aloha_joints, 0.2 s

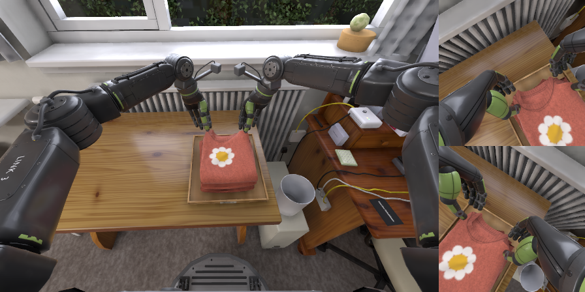R joints 102 24 -113 68 116 -64 37, 554 -91 96, -52 21 -83, 85 15 -50, 32, tips 15 23 125, 21 70 125, 4 71 125, -12 71 122, -28 73 109. L joints 88 17 -86 60 93 -79 50, 567 42 90, -53 -27 -80, -84 3 54, 33, tips 15 -23 124, 21 -70 125, 4 -71 125, -13 -71 122, -27 -73 109. Torso joints 288. Base. Head 0 49. Camera 102 0 513, 66 0 -75, 0 -100 0
[1.530, 0.305, -1.499, 1.048, 1.626, -1.382, 0.868, 0.34, 0.015, -0.023, 0.124, 0.021, -0.070, 0.125, 0.004, -0.071, 0.125, -0.013, -0.071, 0.122, -0.027, -0.073, 0.109, 1.786, 0.423, -1.966, 1.194, 2.020, -1.126, 0.647, 0.34, 0.015, 0.023, 0.125, 0.021, 0.070, 0.125, 0.004, 0.071, 0.125, -0.012, 0.071, 0.122, -0.028, 0.073, 0.109, 0.288, 0.000, 0.000, 0.000, -0.002, 0.851]

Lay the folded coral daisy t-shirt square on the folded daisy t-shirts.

[1.530, 0.312, -1.501, 1.063, 1.607, -1.360, 0.873, 0.34, 0.015, -0.023, 0.125, 0.021, -0.071, 0.125, 0.004, -0.071, 0.125, -0.013, -0.070, 0.122, -0.028, -0.073, 0.109, 1.789, 0.428, -1.967, 1.204, 1.999, -1.101, 0.653, 0.33, 0.015, 0.023, 0.124, 0.021, 0.071, 0.125, 0.004, 0.071, 0.126, -0.012, 0.070, 0.122, -0.028, 0.073, 0.109, 0.288, 0.000, 0.000, 0.000, -0.002, 0.851]
